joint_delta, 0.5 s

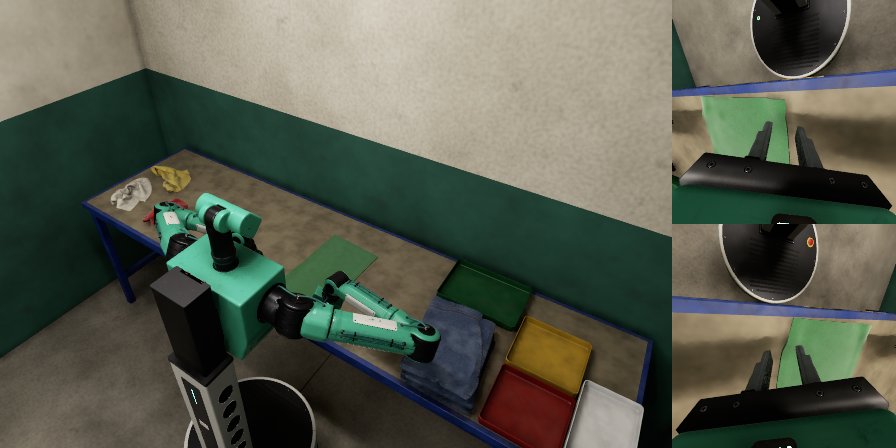R joints 67 62 -86 144 75 -68 65, 327 -156 76, -3 36 -93, -28 89 35, 35. L joints 60 61 -79 144 74 -71 63, 328 153 75, -3 -37 -93, 28 89 -36, 34. Torso joints 604. Base. Camera -616 -877 1470, 64 44 -63, 57 -82 0

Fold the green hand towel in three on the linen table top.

R535407476499473404402503 L543415470497476397393503 B500500500
